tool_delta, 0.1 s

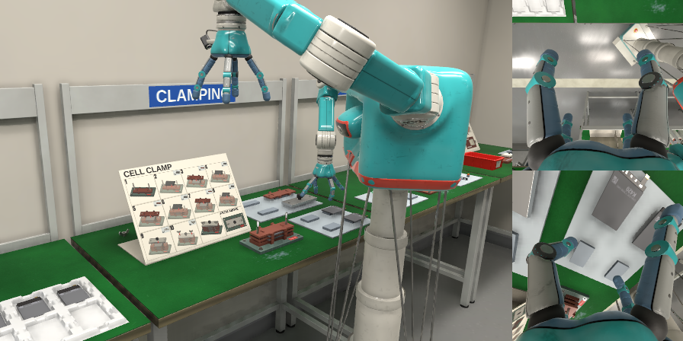R 268 510 1604, 1 100 2, 47 1 -88, 77, tips 0 -45 123, 94 0 110, 0 45 123, -96 0 109. L -50 77 908, 0 100 0, 7 0 100, 126, tips 0 73 123, 73 0 123, 0 -73 123, -73 0 123. Base. Camera 614, 0 25 97, 100 -2 0

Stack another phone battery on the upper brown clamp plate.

R541484510499499500501t500500499i502500498m500500500r500500500 L500500500500500500500 B500500500
